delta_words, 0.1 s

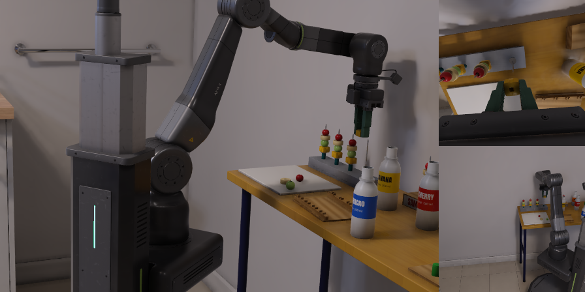R 397 376 1899, -1 100 0, 36 0 -93, 24. Base. Camera 1352, 1 22 98, 100 -4 0

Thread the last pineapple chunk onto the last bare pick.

R right 15 down 1 away 2 ccw 2 close 6 B500500500
